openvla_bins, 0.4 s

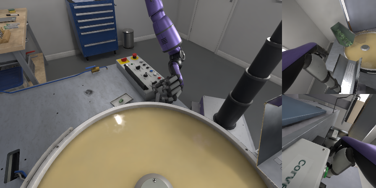R 102 12 855, -80 57 -17, 53 56 -64, 20, tips 29 49 196, 29 115 198, 11 76 128, -18 70 113, -38 67 101. L 540 -233 104, -1 74 68, 26 -65 72, 168, tips 26 18 216, 37 -182 218, 7 -183 219, -22 -184 213, -49 -181 180. Camera 1379, 1 -74 -67

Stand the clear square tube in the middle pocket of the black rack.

133 109 115 128 128 128 30 128 128 128 128 128 128 128 128 128 128 127 130 128 129 129 128 128 128 128 128 128 255 128 128 128 128 128 128 128 128 128 128 128 128 128 128 128
